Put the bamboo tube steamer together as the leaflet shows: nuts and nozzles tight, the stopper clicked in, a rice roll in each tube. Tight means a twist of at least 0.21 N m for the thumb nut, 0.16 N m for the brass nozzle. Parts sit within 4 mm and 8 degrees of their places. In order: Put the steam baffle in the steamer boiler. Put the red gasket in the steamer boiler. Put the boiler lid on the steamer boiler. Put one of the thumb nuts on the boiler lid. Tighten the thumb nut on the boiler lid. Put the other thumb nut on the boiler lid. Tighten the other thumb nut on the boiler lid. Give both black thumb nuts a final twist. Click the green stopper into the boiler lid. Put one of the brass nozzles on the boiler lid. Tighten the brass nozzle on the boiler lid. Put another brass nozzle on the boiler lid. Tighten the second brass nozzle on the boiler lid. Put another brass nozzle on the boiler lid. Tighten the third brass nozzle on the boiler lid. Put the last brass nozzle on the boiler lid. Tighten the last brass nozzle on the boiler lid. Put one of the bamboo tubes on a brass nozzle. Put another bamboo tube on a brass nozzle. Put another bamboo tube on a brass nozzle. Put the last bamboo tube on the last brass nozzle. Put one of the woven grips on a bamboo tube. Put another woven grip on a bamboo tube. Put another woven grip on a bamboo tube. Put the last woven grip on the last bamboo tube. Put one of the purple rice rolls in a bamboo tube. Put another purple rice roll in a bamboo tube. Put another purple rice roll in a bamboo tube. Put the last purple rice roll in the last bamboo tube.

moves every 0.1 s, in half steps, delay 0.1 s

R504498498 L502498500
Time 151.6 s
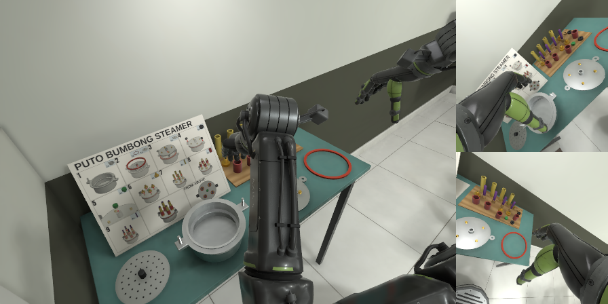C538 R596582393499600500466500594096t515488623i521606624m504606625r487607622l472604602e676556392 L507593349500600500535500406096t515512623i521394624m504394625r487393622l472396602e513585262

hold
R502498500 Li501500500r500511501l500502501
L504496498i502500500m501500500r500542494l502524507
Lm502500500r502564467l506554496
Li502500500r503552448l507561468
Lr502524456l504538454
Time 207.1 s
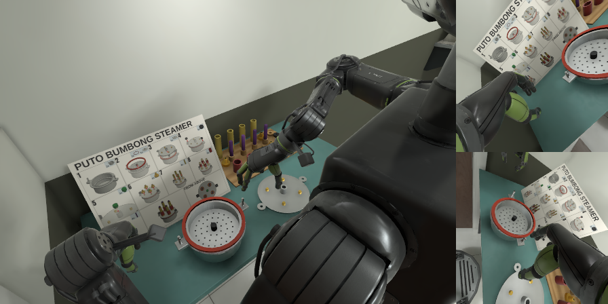C538 R518625368499600499400499504082t515498625i523594627m506595625r490540566l479540559e585568429 L438626316501600500536500407036t515479624i524428625m507428625r490460566l479461560e483632262

R557526567500484500500i500494499m500495500
R555536561500488500500t500504500i500493499m500495500
R553548554t500504500i500497500m500495500
R548556548500496500500t500504500i500496500
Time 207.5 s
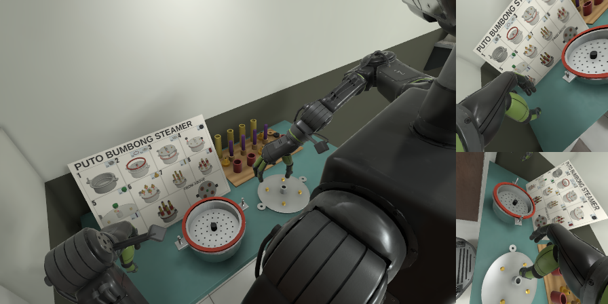C538 R529631382499600499400499493069t515504624i523586625m506589625r490540566l479540559e612567430 L438626316501600500536500407036t515479624i524428625m507428625r490460566l479461560e483632262

R544556542t500504500i500495500m500495500
R540550536500498500500t500504500i500496500m500495500
R531538529t500504500i501496500
R523526519502498500500t500504500e522496493
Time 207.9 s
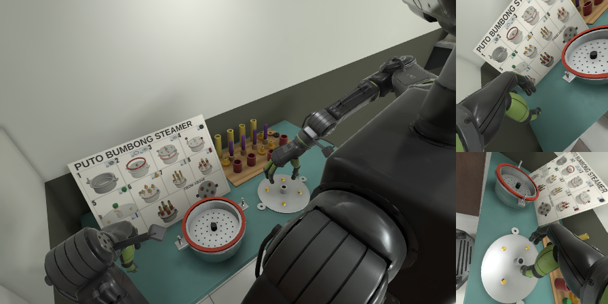C538 R538643391499600498400499491059t515508624i523582626m506582625r490540566l479540559e627571427 L438626316501600500536500407036t515479624i524428625m507428625r490460566l479461560e483632262

R512512509t501500500i501500500
R504502502500500500500t500504500i500498500m500497500
Rt500503500i499500500m501500500
Rt500505500i499497500m500498500
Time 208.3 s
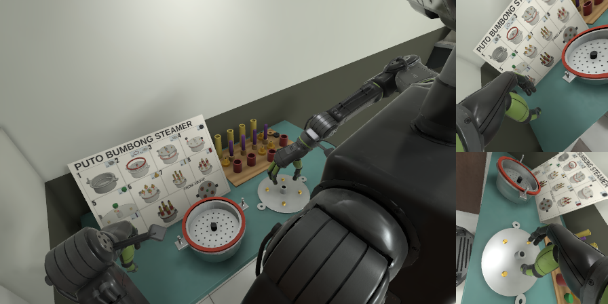C538 R541646393499600499401499490053t515512625i524580626m506579625r490540566l479540559e630570426 L438626316500600500536500407036t515479624i524428625m507428625r490460566l479461560e484632262

Rt500501500i500501500m500501500
hold
Ri500501500
R500498498
hold
R500498498
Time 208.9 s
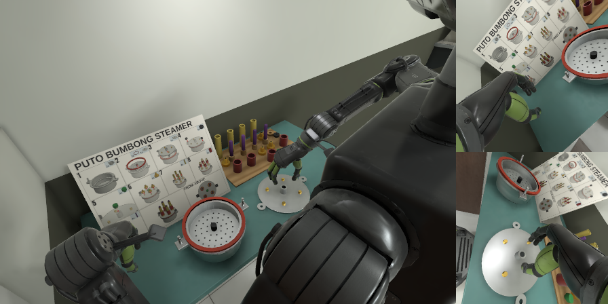C538 R540646393499600499400499490052t515514625i524580626m506580625r490540566l479540559e630570426 L438626316500600500536500407036t515479624i524428625m507428625r490460566l479461560e484632262

hold
hold
R502504500i500499500m500499500
R502510498t500501500
R502516498t500506499i500497499m500497499r500500499
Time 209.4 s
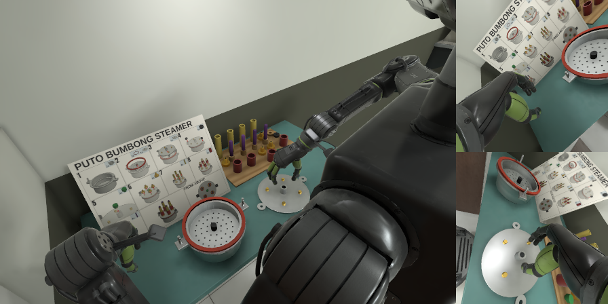C538 R540646393499600499400499490052t515514625i523580626m506580625r490540566l479540559e629571426 L438626316500600500536500407036t515479624i524428625m507428625r490460566l479461560e484632262

R502522496502500500500t500504500i500496500m500497500r500500501
R502526496t500504500i500498500m500497500r500501500
R502526498i500497500m500497500r500500501
R502526498t500504500i500498500r500500499
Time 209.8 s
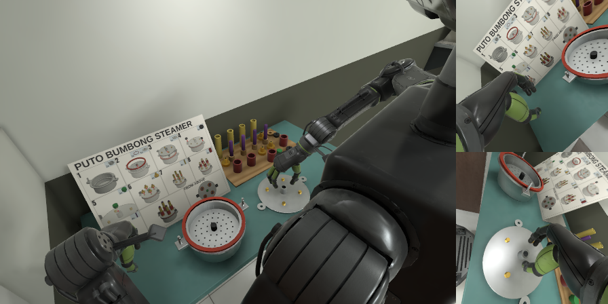C538 R540651392500600499400500490044t515518624i523577625m506577625r490540566l479540559e628574426 L438626316500600500536500407036t515479624i524428625m507428625r490460566l479461560e484632262

R502524498t500499500i501500500m501500500r500499500
R502518500t500504500i500498500m500498500r500500499
R502512500t500499500i500499500m500499500r500500501
hold
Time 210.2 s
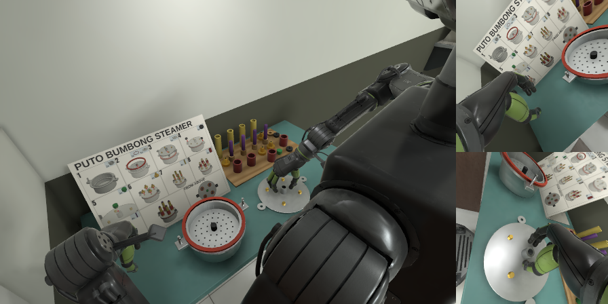C538 R540656393500600500400500490041t515520624i524575625m507575625r490540566l479540559e627577426 L438626316501600500536500407036t515479624i524428625m507428625r490460566l479461560e484632262

hold
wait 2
R502498498t500503500i500499500m500499500r500500499
R504500496t500507499i500497500m500497500r500500498l500500499
Rt500502500i500498500m500498500r500500499l500499500
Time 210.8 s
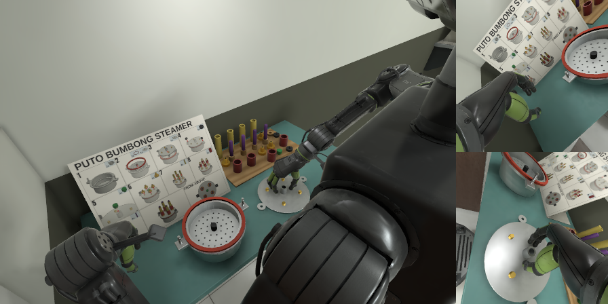C538 R540657392500600500400499490040t515520624i524574625m506574625r490540566l479540559e627577426 L438626316501600500536500407036t515479624i524428625m507428625r490460566l479461560e484632262

R504498496t500504500i500497500m500498500
Rt500501500i500497500m500498500r500500501
Rt500504500
Rt500499500i500501500m500501500
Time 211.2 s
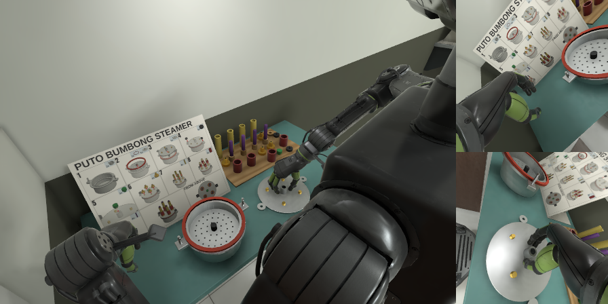C538 R541657392499600500400499490031t515524624i524570625m506571625r490540565l479539559e627578426 L438626316501600500536500407036t515479624i524428625m507428625r490460566l479461560e484632262

Rt500504499i500498499m500498499r500500499
Rt500503500i500495500m500496500r500501500
Ri500496500
Rt500502501i500497501m500497501r500500501
Rt499503500i500496500m500496500
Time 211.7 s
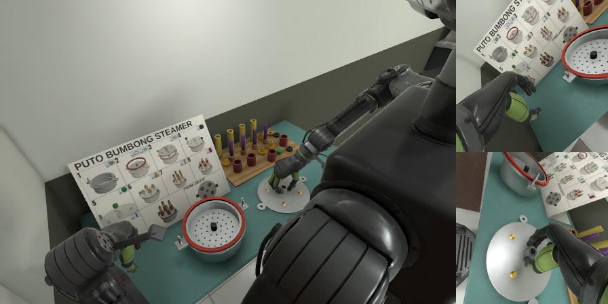C538 R541657392500600500400499490024t516528624i524566625m506567625r490541566l479539559e627578426 L438626316500600500536500407036t515479624i524428625m507428625r490460566l479461560e484632262

Rt499504500i500495500m500495500
Rt499500500i500494500m500495500
Rt500501500i500499500m500499500
Rt501510497i499496498m500496498r500500498l500501499
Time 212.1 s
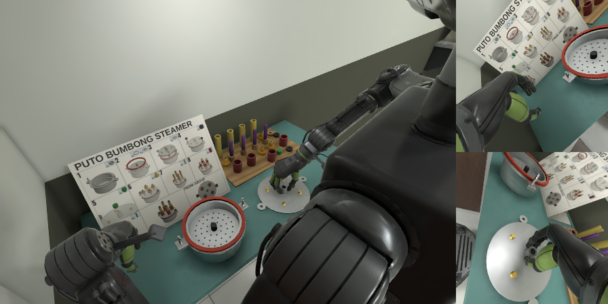C538 R541657392499600500400499490019t515529625i524562626m506563626r490540566l479539559e627578426 L438626316501600500536500407036t515479624i524428625m507428625r490460566l479461560e484632262

R502500500500500498500t502520493i498492497m500492496r500500497l501500498
Rt503526490i498489496m499489495l501500497
Rt502521493i499491497m499491496r500500497l501500497
Rt501516495i499493498m500492497r500500497
Rr500500497l500500498
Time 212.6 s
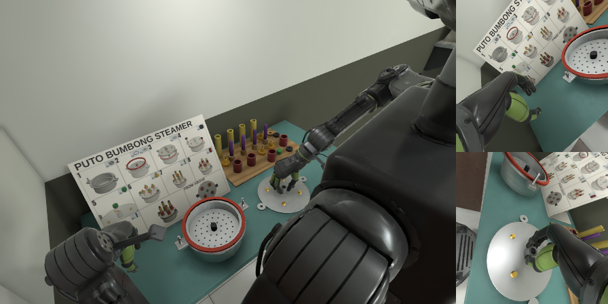C538 R541658392500600499400500490015t515532624i524561625m505563625r490540563l479539557e627577426 L438626316500600500536500407036t515479624i524428625m507428625r490460566l479461560e484632262

Rr500500497l500500498
Rl500500498
Rr500501497l500501498
R502492500
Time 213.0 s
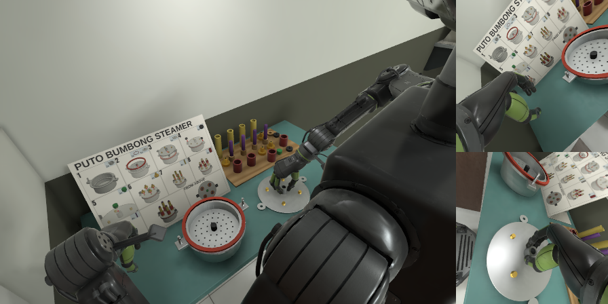C538 R541657392500600499400500490016t515531624i524561625m506563625r490540559l479539554e627577426 L438626316500600500536500407036t515479624i524428625m507428625r490460566l479461560e484632262

R502486500
R502478498t501517494i498492497m499491496r500501498l500501499
R502472496t502519493i498491497m499490495
R500464496t502522492i498490496m499489494l500501499
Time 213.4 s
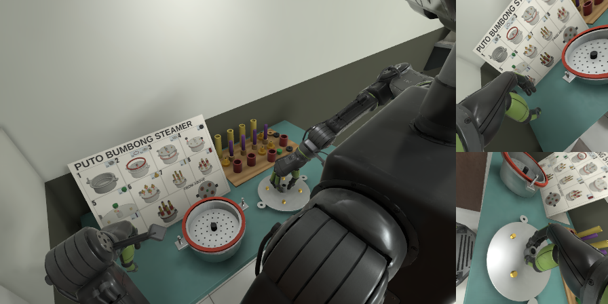C538 R541655392500600499400500490016t515532624i524561625m506563625r490541557l479541552e627576426 L438626316501600500536500407036t515479624i524428625m507428625r490460566l479461560e484632262

R498458496t502523491m500488494r499501499l500501499
R496448494i498490496
R494436494m500489495r499502499
R492426494e500462504
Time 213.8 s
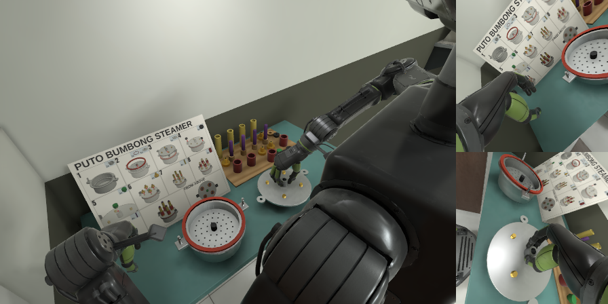C538 R540646391500600499400500490015t516532624i523561625m506563625r490542556l478542551e629573426 L438626316500600500536500407036t515479624i524428625m507428625r490460566l479461560e484632262

R494424492
R492426490t500521492m500487494
R485430487
R471438477
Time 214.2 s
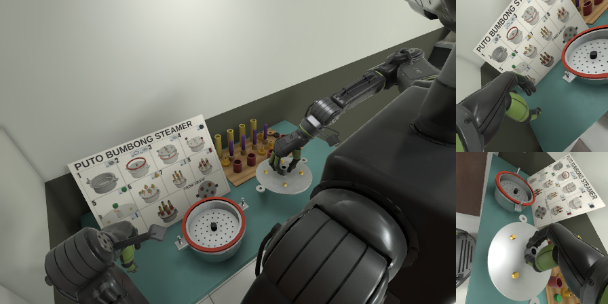C538 R538631390500600499400500490014t516533623i523560624m506564625r489543556l478542551e629565426 L438626316501600500536500407036t515479624i524428625m507428625r490460566l479461560e484632262

R456450468e433472517
R446468458
R440482455
R440492453500502502500
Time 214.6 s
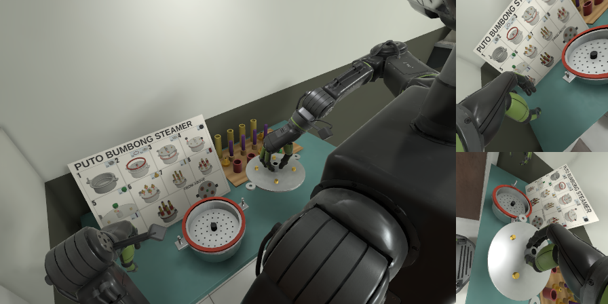C538 R528623383501600499400501490014t516533623i523560624m506564625r489543556l478542551e616560430 L438626316500600500536500407036t515479624i524428625m507428625r490460566l479461560e484632262

R442494453
R444496453e404502495
R442496453
R442494453
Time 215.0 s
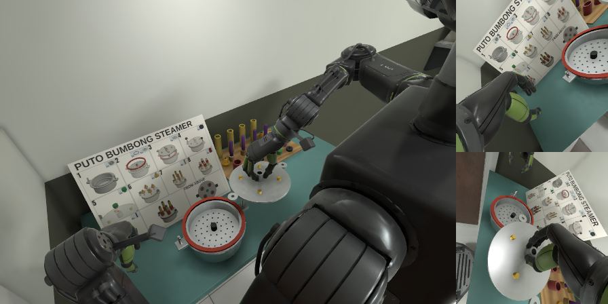C538 R515623373500600499400500491014t516533623i523560624m506564625r489543556l478542551e595562430 L438626316500600500536500407036t515479624i524428625m507428625r490460566l479461560e484632261

R442494455e415504480
R442494455 Le496502502
R442494457500502502500t499520493i499492498e423502472
R442494457
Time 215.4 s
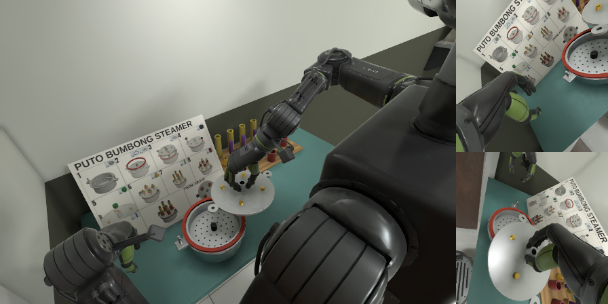C538 R502623363500600499400500491014t516533623i523560624m506564625r489543556l478542551e576562426 L438626316501600500536500407036t515479624i524428625m507428625r490460566l479461560e484631261

R442490459e432496465
R444498457
R446498456
R456498466
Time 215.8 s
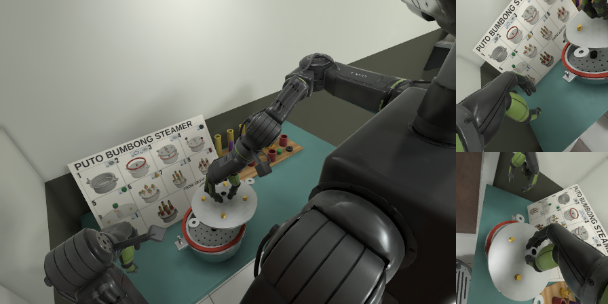C538 R489623354500600499400500492013t514533624i523558624m506564625r489543556l478542551e560563419 L438626316501600500536500407036t515479624i524428625m507428625r490460566l479461560e484632262

R469502477
R483506487e479504483
R494508492t501521492i499494498m500486494
R500508498
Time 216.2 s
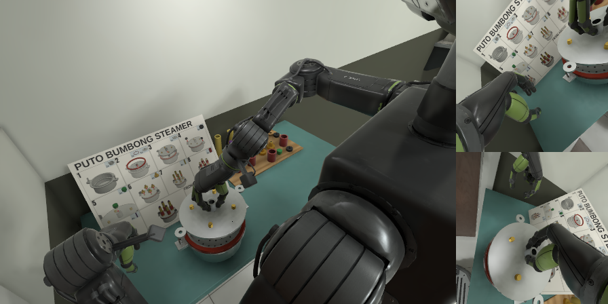C538 R482624349500600500400500492013t514533624i523558624m506564625r489543556l478542551e553565413 L438626316501600500536500407036t515479624i524428625m507428625r490460566l479461560e484632262

R502508498
R504502500
hold
hold
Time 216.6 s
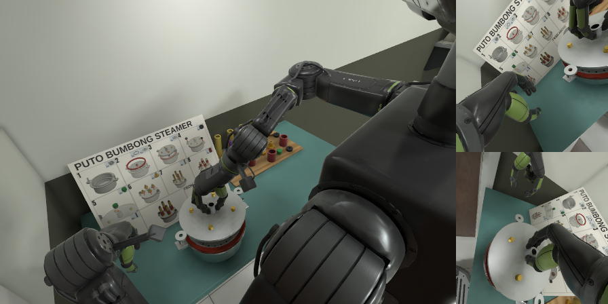C538 R482626349500600499400500492013t514533624i523558625m507564625r489543556l478542551e552566412 L438626316501600500536500407036t515479624i524428625m507428625r490460566l479461560e484632262

hold
hold
Rt503521492m499485493
hold
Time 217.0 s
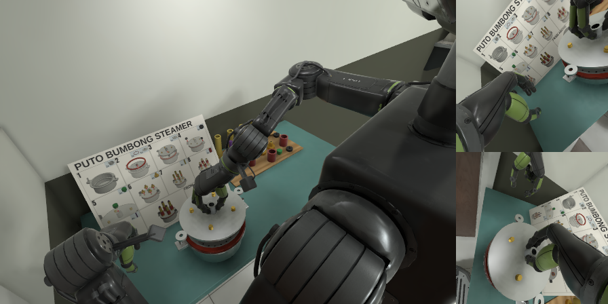C538 R482626349500600499400500492013t514533624i523558625m507564625r489543556l478542551e552566413 L438626316501600500536500407036t515479624i524428625m507428625r490460566l479461560e484632262

hold
R504496500500504500500
R504496498502506502500
R504498496502508502500
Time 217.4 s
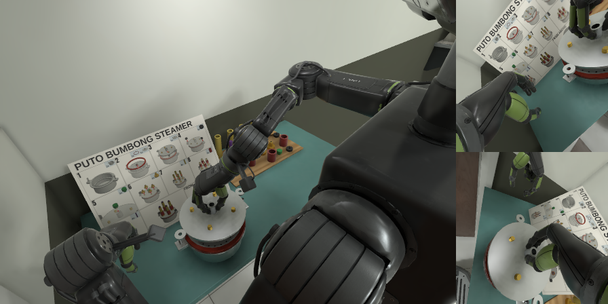C538 R482627349500600499400500494013t515533624i523559625m506564625r489543556l478542551e552566413 L438626316501600500536500407036t515479624i524428625m507428625r490460566l479461560e484632262

R502498498502510500500
R502498498504512500500
R502498496504514502500
R502500496504512502500
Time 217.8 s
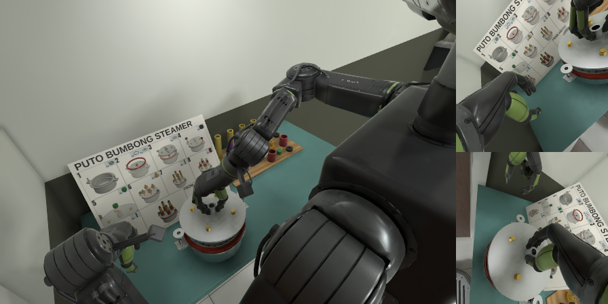C538 R482627349499600502400499501013t515533624i523559625m506564625r489543556l478542551e550567411 L438626316501600500536500407036t515479624i524428625m507428625r490460566l479461560e484632262

R500500496502510500500
R500498498502508500500
R502496498502506500500
hold
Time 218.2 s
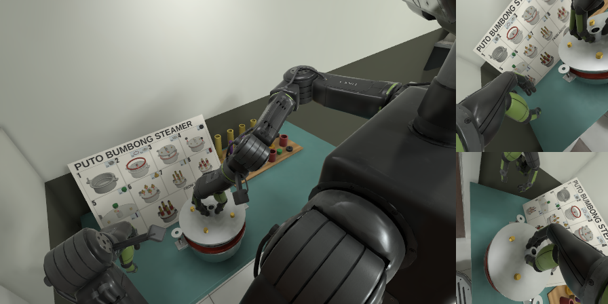C538 R481628348499600503400499509013t515533624i523559625m506564625r489543556l478542551e548568409 L438626316501600500536500407036t515479624i524428625m507428625r490460566l479461560e484632262

hold
hold
hold
R504496500
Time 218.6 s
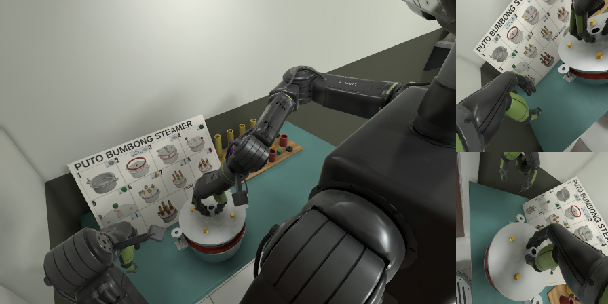C538 R481628348500600504400499509013t515533624i523559625m506564625r489543556l478542551e547568408 L438626316501600500536500407036t515479624i524428625m507428625r490460566l479461560e484632262

R504498500500498502500
R504498498502496502500
hold
R504496500500496502500
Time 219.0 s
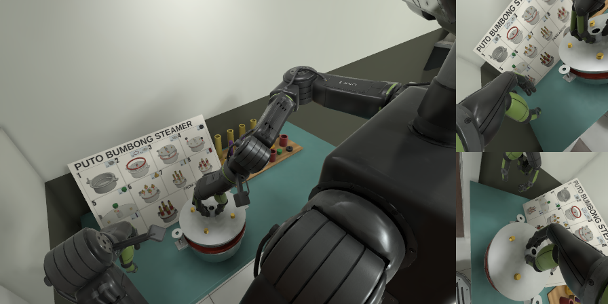C538 R481629348499600504400499508013t515533624i523559625m506564625r489543556l478542551e548568408 L438626316501600500536500407036t515479624i524428625m507428625r490460566l479461560e484632262

hold
R502498500500498500500m499484492
R502496498500498500500
hold
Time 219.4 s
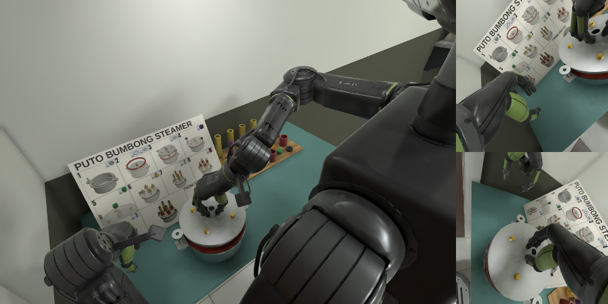C538 R481629348499600504400498506013t515533624i523559625m506564625r489543556l478542551e548568409 L438626316501600500536500407036t515479624i524428625m507428625r490460566l479461560e484632262

hold
hold
hold
R504494502500498500500
R504494502502496500500e500492500
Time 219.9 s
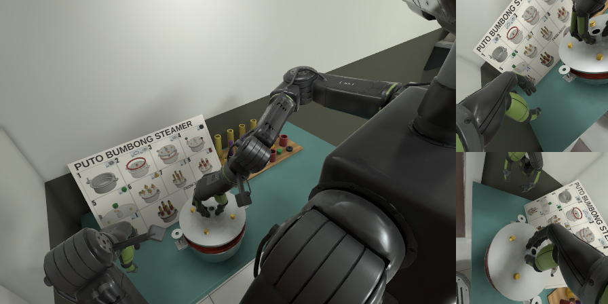C538 R481629348498600504400498505013t515533624i523559625m506564625r489543556l478542551e548568409 L438626316501600500536500407036t515479624i524428625m507428625r490460566l479461560e484632262

R502494502502496502500
R502496500500496502500
Rt500520492
hold
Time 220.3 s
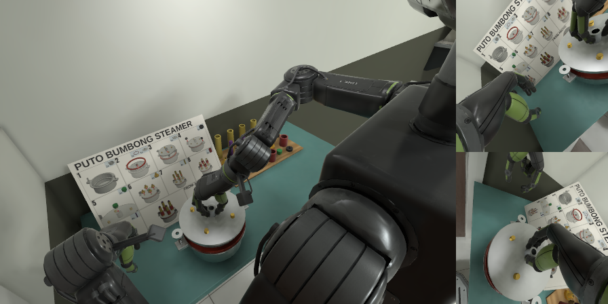C538 R481629348498600505400498503013t515533624i523559625m506564625r489543556l478542551e549568409 L438626316501600500536500407036t515479624i524428625m507428625r490460566l479461560e484631261

hold
R502496500
R502498500
R504498500
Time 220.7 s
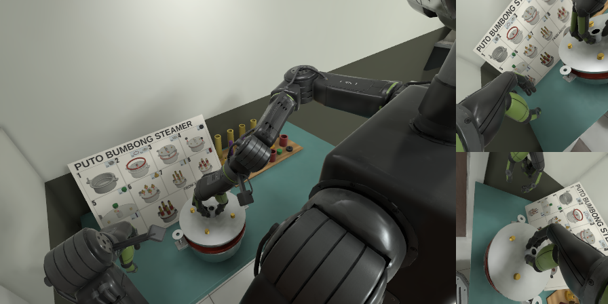C538 R481629348498600504400498502013t515533623i523559625m506564625r489543556l478542551e549568409 L438626316501600500536500407036t515479624i524428625m507428625r490460566l479461560e484631261

R504500500
R504502500
R502504500
R502504500
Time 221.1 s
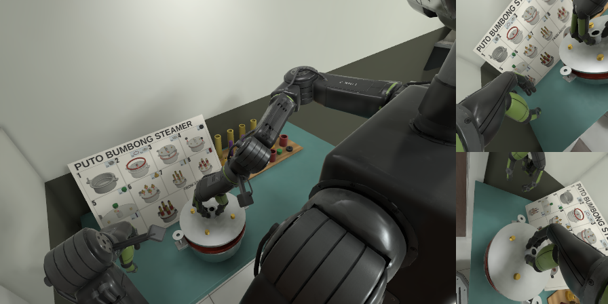C538 R481631348498600504400498502013t515533623i523559625m506564625r489543556l478542551e549569409 L438626316501600500536500407036t515479624i524428625m507428625r490460566l479461560e484631261

R502504500
R502506500
R504506500
R504506500
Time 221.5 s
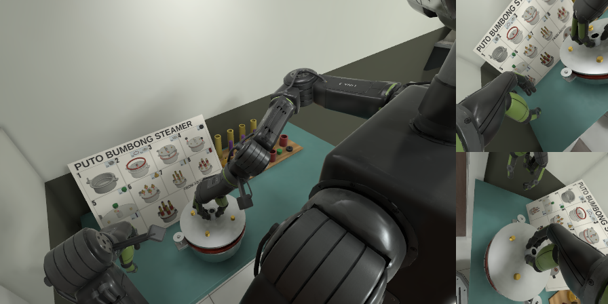C538 R481633348498600504400498502013t515533623i523559625m506564625r489543556l478542551e549570409 L438626316501600500536500407036t515479624i524428625m507428625r490460566l479461560e484631261

R504506500e496500496
R502508500
R504506500
R504504500
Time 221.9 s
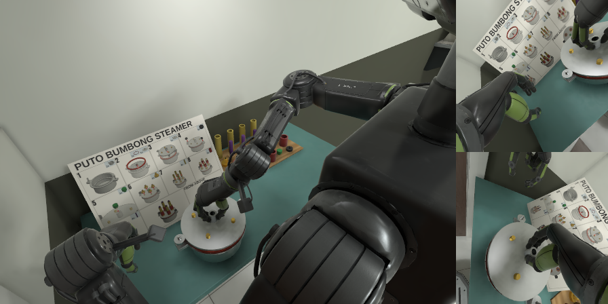C538 R481636348498600504400498502013t515533623i523559625m506564625r489543556l478542551e548571409 L438626316501600500536500407036t515479624i524428625m507428625r490460566l479461560e484632262

R504506500
R504504500
R504494500
hold
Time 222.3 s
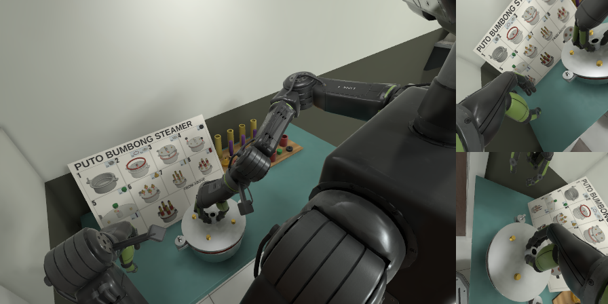C538 R481637348498600504400497502013t515533623i523558625m505564625r489543556l478542551e549572409 L438626316500600500536500407036t515479624i524428625m507428625r490460566l479461560e484632262

R502496500t500519493i499495498m500484492
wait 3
R502498500t499516495i499496499m500487494
Rt500506498i500498499m500495498
Rt500499500i500501500m500501500
Rt500497500i500503500m500503500
Rt500496500i500505500m500505500
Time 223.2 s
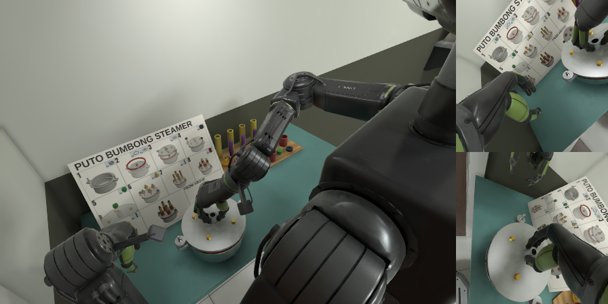C538 R481637348498600504400498502015t515532624i524559624m506564625r489543556l478542551e549572409 L438626316501600500536500407036t515479624i524428625m507428625r490460566l479461560e484632262

Rt500487500i501515500m500513500r500499502l500499501
Ri500514500m500510500r500498506l501498505
Rt500492501i500510501m500505500r500498504l500498504
Rr500498506l501498504
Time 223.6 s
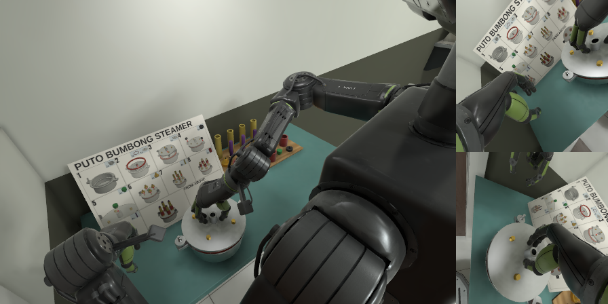C538 R481637348498600504400498502038t515521624i524572625m506576625r490542558l478541552e549572409 L438626316501600500536500407036t515479624i524428625m507428625r490460566l479461560e484632262

Rr500499505l501498503
Rl501499503
hold
Rr500500501
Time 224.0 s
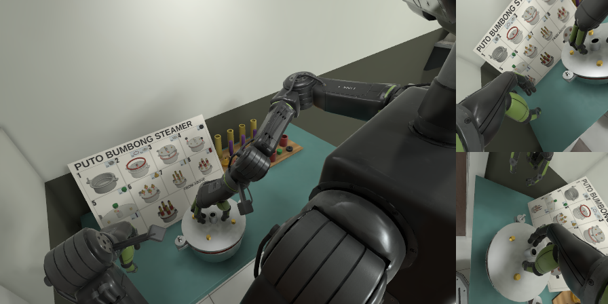C538 R481637348498600504400498502042t515518625i524575626m506575625r490540565l479538558e549572409 L438626316501600500536500407036t515479624i524428625m507428625r490460566l479461560e484632262

Rl500501501
hold
Rt500499500
R504492500r500500501l500500501
R504484500i500501500m500501500
R502476500
R502470500t500498500i500502500m500502500
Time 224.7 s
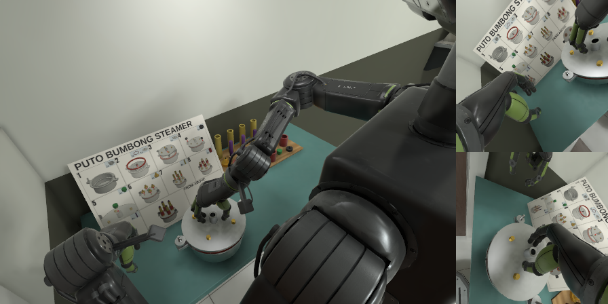C538 R482635348498600504400498502043t515518625i524575626m506575625r490540566l479539560e549572409 L438626316501600500536500407036t515479624i524428625m507428625r490460566l479461560e484632262

R504466502
R506464506500502500500t500496500i500504500m500504500
R509458518498508498500
R513454527494514498500t500496500i500504500m500504500
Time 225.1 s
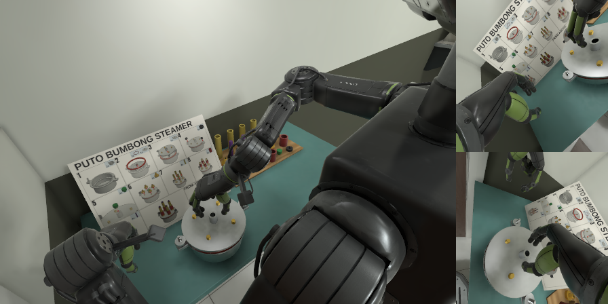C538 R482629349498600504400498503047t515516625i524578626m506578625r490540566l479539560e549568410 L438626316501600500536500407036t515479624i524428625m507428625r490460566l479461560e484632262

R515454529494514498500t500496500i500504500m500504500e521472521
R517458529494514498500t500496500
R513466521496510500500i500503500m500503500
R511476516498508500500
